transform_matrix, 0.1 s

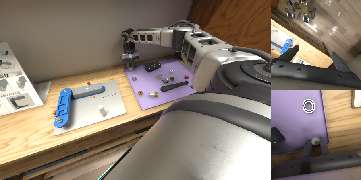R 531 -395 24, 0 0 -100, 39 92 0, 26. L 300 310 353, 0 0 -100, 0 100 0, 110. Base. Head -42 50. Camera 97 -52 434, 48 -43 -77, -67 -74 0
right matrix: -0.921 0.389 0.000 0.531 0.389 0.921 -0.001 -0.395 0.000 -0.001 -1.000 0.024; gripper: 0.026
left matrix: -1.000 -0.001 0.000 0.300 -0.001 1.000 0.000 0.310 0.000 0.000 -1.000 0.353; gripper: 0.110
base: 0.000 0.000 0.000
head: -0.734 0.873

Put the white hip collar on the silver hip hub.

right matrix: -0.922 0.388 0.000 0.534 0.388 0.922 -0.001 -0.368 -0.001 0.000 -1.000 0.051; gripper: 0.016
head: -0.733 0.872
